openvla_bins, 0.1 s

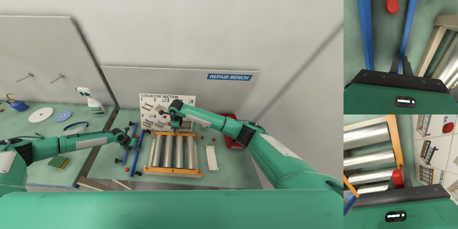R 22 97 785, -1 65 76, 7 -76 65, 15. L -245 252 826, 37 62 70, 93 -19 -32, 11. Base. Camera 1673, 0 -65 -76

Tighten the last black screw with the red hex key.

128 127 126 128 110 108 0 128 128 128 128 128 128 0 128 128 128
